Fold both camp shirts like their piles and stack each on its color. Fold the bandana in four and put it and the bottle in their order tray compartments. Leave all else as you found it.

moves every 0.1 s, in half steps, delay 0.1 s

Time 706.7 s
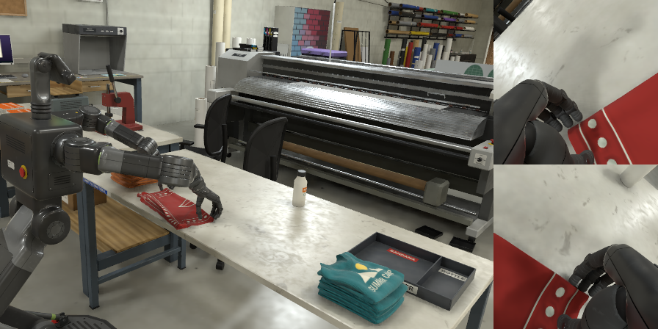C518 R471688654494600496584508554038t515521624i521573625m504573625r488574622l472576609e451612567 L419689724495600494426492433038t515479624i521427625m504426625r487426621l473424609e329613731

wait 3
R497500500 L497502500
R497502500 L497504500
R497504500 L497506500
R497504500 L497504500
R497504500 L499504498
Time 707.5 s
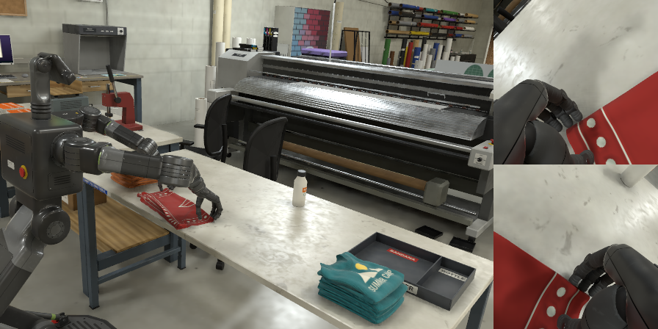C518 R471689654494600496584508554038t515521624i521573625m504573625r488574622l472576609e451612568 L418690724495600494426492433038t515479624i521427625m504426625r487426621l473424609e330614731

R496504498 L499504498
R496504498 L497504500
R497504500
L497502500
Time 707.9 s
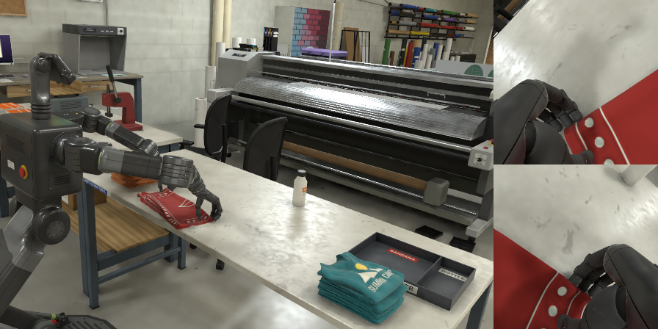C518 R471690654494600496584507554038t515521624i521573625m504573625r488574622l472576609e451613568 L419691724495600494426493433038t515479624i521427625m504426625r487426621l473424609e330615731

hold
Rm500501500
hold
Ri500501501 Li500499501
R496502498
Rt500502500i500499500m500498500r500496499l500497500 Lt500498501i500501501m500502501r500503500l500502500
R500504500t500504500i500495500m500496500r500494499l500495500 L498502501t500496500i500505500m500504500r500505500l500504500
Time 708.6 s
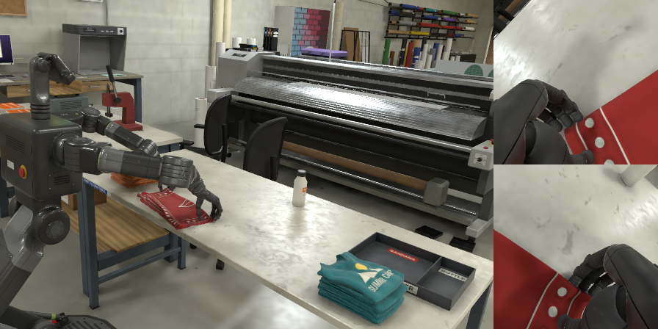C518 R471690654494600496584507554037t515521624i521573625m504573625r488573622l472575609e451613568 L419691724496600494426493433037t515479624i521428626m504426625r487426621l473425609e330615731

R503504503m500496500l500495500 L501502504t500496500i500506500m500505500r500505500l500504500
R504504502t500504500m500496500r500496500l500495500 L504504505t500495500i500507500m500505500r500505500l500505500
R503504503t500503500i500495500m500496500r500496500l500495500 L504502505i500506500m500505500r500505500l500505500
R504504502t500503500i500496500m500496500r500496500l500495500 L503502503t500496500i500506500m500505500r500505500l500505500
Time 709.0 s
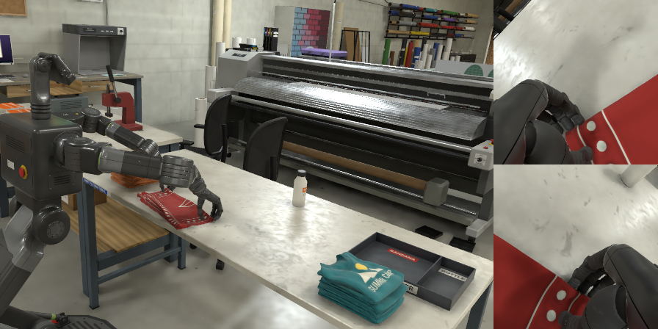C518 R472690655494600496584507554027t515526624i521567625m504568625r488567621l472568609e452613568 L420691725496600494426493433025t515474624i521434626m504433625r487433621l473431609e330615730

R504504502t500503500i500496500m500496500r500496500l500495500 L503504503t500496500i500507500m500505500r500505500l500505500
R504502502t500504500i500496500m500496500r500496500l500495500 L504504505t500496500i500507500m500505500r500505500l500505500
R503502503t500504500i500497500m500496500r500496500l500495500 L504504505t500496500i500507499m500505500r500505500l500505500
R501502502t500504500i500497500m500496500r500496500l500495500 Lt500496500i500507499m500505500r500505500l500506500
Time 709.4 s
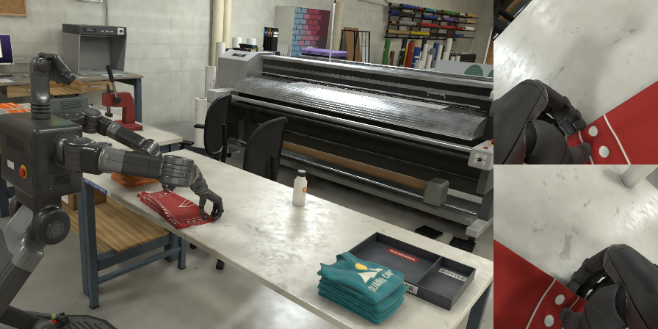C518 R474690656494600496584507554017t515530624i521561625m504562625r488561621l472562609e452613569 L421691726496600494426493433013t515469624i521442626m504439625r487440621l472437609e331616730

Rt500504500i500497500m500496500r500496500l501495500 Lt500495500i500506500m500505500r500505500l500506500
Rt499504500m500496500r500496500l501495500 L496504498t500495500i500505500m500505500r500505500l500506500
R496504498t499504500i500497500m500496500r500496500l500495500 Lt500494500i500506500m500505500r500505500l500506500
Rt500504500i500497500m500496500r500496500l500495500 Lt500493499i500507498m500506499r500505500l500506500
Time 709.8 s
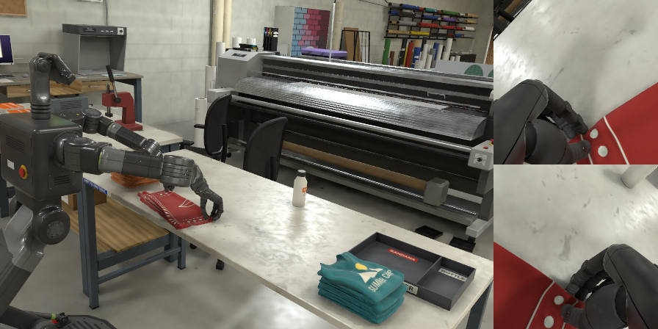C518 R474690656494600496584507554008t515534624i521558625m504557625r488556621l472555609e452613570 L421691726496600494426493433003t515465625i521448626m504445625r487446622l472445610e331616730

Rt500504500m500496500r500496500l500495500 Lt500493500m500505500r500505500l500506500
Rt500505500i500497500m500496500r500496500l500495500 Lt500493499m500505500r500505500
Rt500505500i500497500m500495500r500496500 Lt500492499m501506500r500504500
Rt500506500i500496500m500495500r500495500 L496504501500500500500t500490498
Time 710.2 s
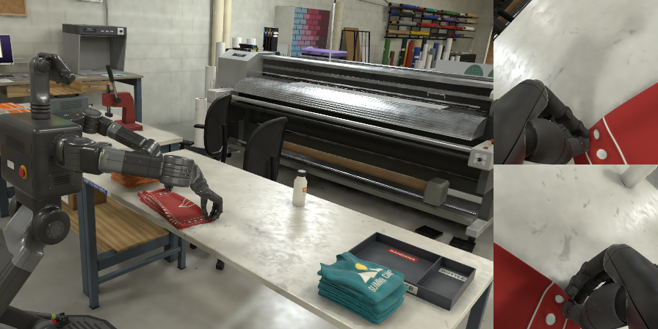C518 R474690656494600496584507554002t515537625i521556625m504553626r488551621l472549609e452613570 L421691726496600494426493433000t515464626i521453624m504450626r487452622l472451610e331616729

Rt500507500i500495500m500494500r500496500 Lt500491499m500501499
Rt500503499i500494500m500494500r500497500 Lt500490497i500502499m500503498
Ri500493499m500495499 Lt500485495i499504498m500504498
Rt501507498i500495499m500497499 Lt501484494i499506498m501506498
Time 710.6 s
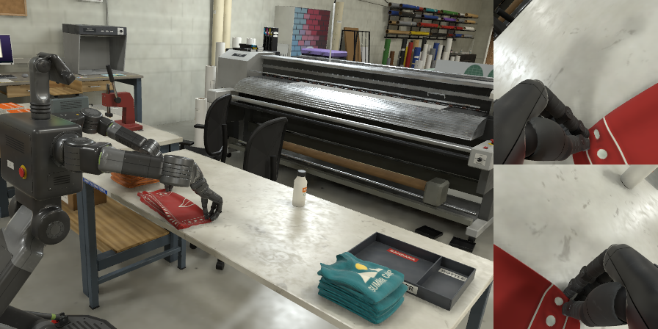C518 R474690656494600496584507554000t514535626i521553626m503549626r488547622l472549609e452613570 L421691726496600494426493433000t515463626i521454624m504450626r487453622l472451610e331616729

Rt501513497i499496498m501498498
R497502497500500500500t502521494i499493497m501496498 L494500500t502478492i499508497m501507497
R496494498t503529489i498488494m501493496 L496494498t502470487i498514493m501509495
R496484498500498497500t504533486i498484493m501491495 L495484497502500499500
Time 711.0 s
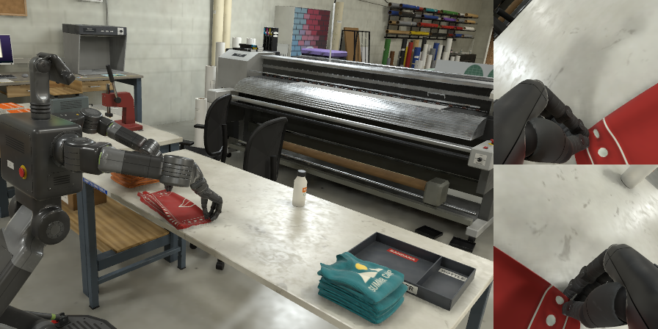C518 R474690656494600496584507554000t515538626i521553626m504551627r488547622l472549609e452613569 L421691726495600494426493433000t515460625i521452625m504451626r487453622l472451610e331616730

R496470498502498496500 L494470500503500497500
R499458498502496496500m501489494 L492458497505500496500
R497452500502496496500 L492452497
R497450500502494496500 L493452492503498497500
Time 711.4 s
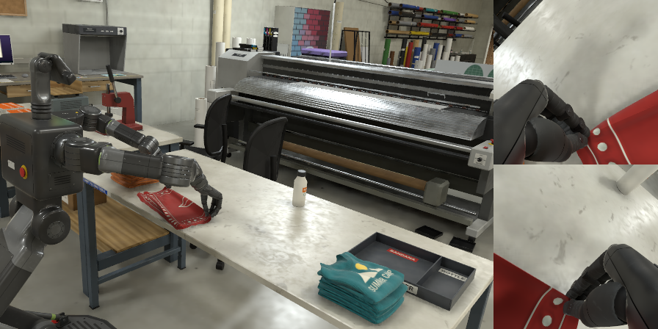C518 R474683656496600497583505556000t514538626i517553626m504551627r488547622l472549609e451611567 L420684725497600496426496433000t515458625i522452625m505451626r487453622l472451610e329612731

R498450501503494497500 L492452494503498497500
R500452500502494499500 L491452492e493470504
R500452503502494499500 L489452491502500499500e493468504
R498454501500494497500 L488454489502500499500e494470502
